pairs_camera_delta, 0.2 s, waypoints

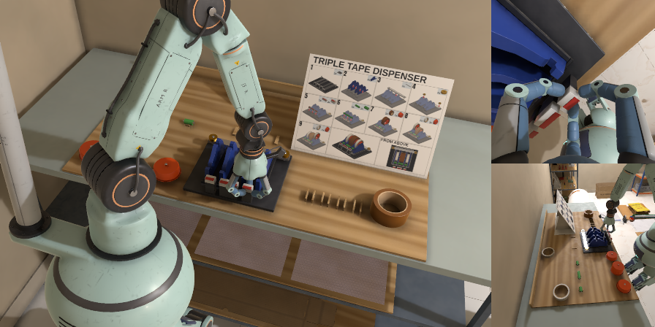R 9 79 1324, -4 72 69, -7 69 -72, 22, tips 0 -22 133, 15 9 133, -15 9 132. Base. Camera 1035, 3 -72 -69

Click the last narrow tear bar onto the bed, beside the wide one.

position x=+0 y=+0 z=+0 grip=-5 thumb thumb_x=+0 thumb_y=+0 thumb_z=+0 index index_x=-4 index_y=-3 index_z=+0 middle middle_x=+4 middle_y=-2 middle_z=+0
